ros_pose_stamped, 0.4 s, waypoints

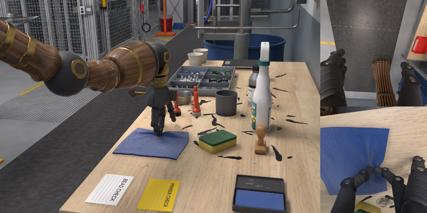R 623 -515 920, 0 0 -100, 100 -3 0, 0, tips 0 -9 145, 23 92 138, 0 8 146, -23 92 138. L 698 239 1090, 0 0 -100, 0 -100 0, 126, tips 0 76 145, 23 -74 147, 0 -74 147, -23 -74 147. Camera -414 -804 1378, 91 25 -33, 25 -97 -4
right_pose: {position: {x: 0.6229, y: -0.5152, z: 0.9199}, orientation: {x: -0.717, y: -0.697, z: -0.002, w: 0.001}}
right_gripper: {position: 0.0000}
right_thumb: {thumb_x: 0.0000, thumb_y: -0.0092, thumb_z: 0.1448}
right_index: {index_x: 0.0230, index_y: 0.0916, index_z: 0.1382}
right_middle: {middle_x: 0.0000, middle_y: 0.0079, middle_z: 0.1461}
right_ring: {ring_x: -0.0230, ring_y: 0.0916, ring_z: 0.1382}
left_pose: {position: {x: 0.6984, y: 0.2391, z: 1.0901}, orientation: {x: 1.000, y: 0.001, z: 0.000, w: 0.000}}
left_gripper: {position: 0.1261}
left_thumb: {thumb_x: 0.0000, thumb_y: 0.0758, thumb_z: 0.1449}
left_index: {index_x: 0.0230, index_y: -0.0741, index_z: 0.1465}
left_middle: {middle_x: 0.0000, middle_y: -0.0741, middle_z: 0.1465}
left_ring: {ring_x: -0.0230, ring_y: -0.0741, ring_z: 0.1465}

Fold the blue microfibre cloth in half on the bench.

right_pose: {position: {x: 0.6185, y: -0.5163, z: 0.9288}, orientation: {x: -0.716, y: -0.698, z: -0.003, w: -0.002}}
right_thumb: {thumb_x: 0.0000, thumb_y: 0.0099, thumb_z: 0.1352}
right_index: {index_x: 0.0230, index_y: 0.0872, index_z: 0.1411}
right_middle: {middle_x: 0.0000, middle_y: -0.0193, middle_z: 0.1299}
right_ring: {ring_x: -0.0230, ring_y: 0.0872, ring_z: 0.1411}
left_pose: {position: {x: 0.6992, y: 0.2364, z: 1.0889}, orientation: {x: 1.000, y: 0.000, z: 0.000, w: 0.000}}
